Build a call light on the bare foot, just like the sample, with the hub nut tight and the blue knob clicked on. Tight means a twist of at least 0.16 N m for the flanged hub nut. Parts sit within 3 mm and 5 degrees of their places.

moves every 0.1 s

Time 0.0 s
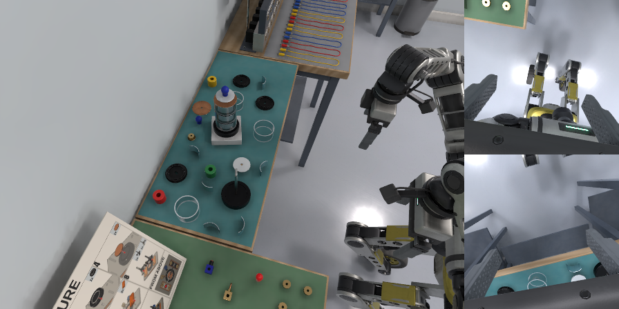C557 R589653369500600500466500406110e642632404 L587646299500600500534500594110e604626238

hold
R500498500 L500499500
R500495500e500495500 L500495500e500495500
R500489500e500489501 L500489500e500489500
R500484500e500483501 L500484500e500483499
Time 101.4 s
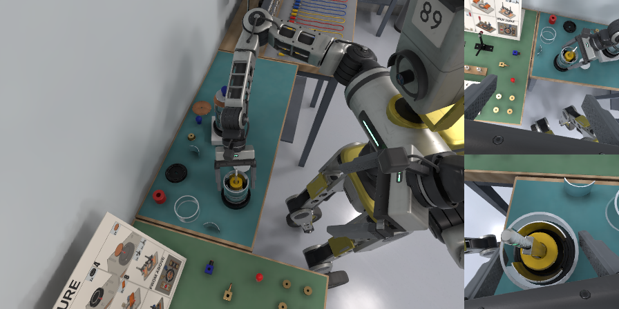C557 R502699347504581441400500493092e517626444 L544612300444580520534500594110e604602233

hold
hold
R499492507
R499483516
R498475524501501500500
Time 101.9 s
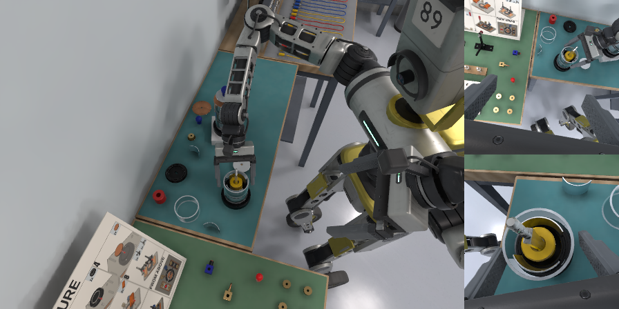C557 R502696349504581442400500493092e520625447 L544612300444581520534500594110e604602232

R495472529503502500500
R484477534510509499500
R472487538518517499490e507476502
R467497536522521497500e497475487
R466504532524522496491
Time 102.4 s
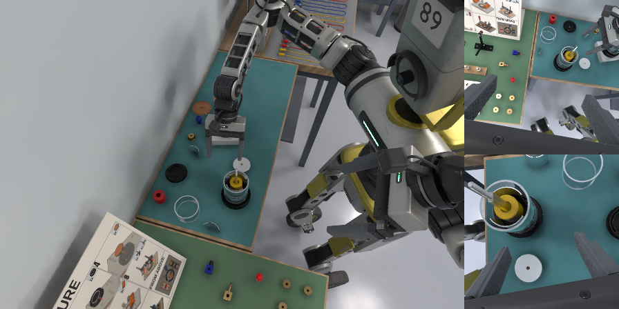C557 R493686367496590457401500511082e525616452 L544612300444580520534500594110e604602233

R466508530524523494500
R466511529523523492497
R466514528523523490500
R467516526522522489500e478512459
R470522523519521488500e479523459
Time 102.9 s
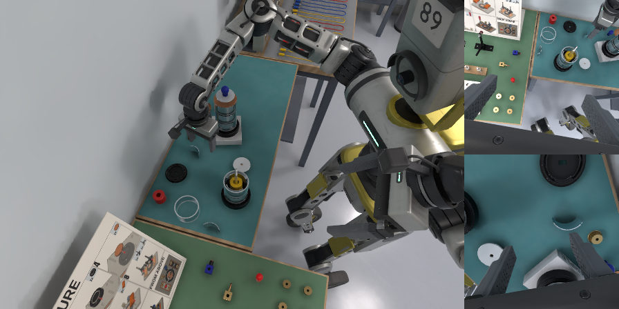C557 R473692384504600504416501555070e515614434 L544612300444580520534500594110e604602233

R475527520515518489500
R485527513510511493500
R493524505
R498514501
hold
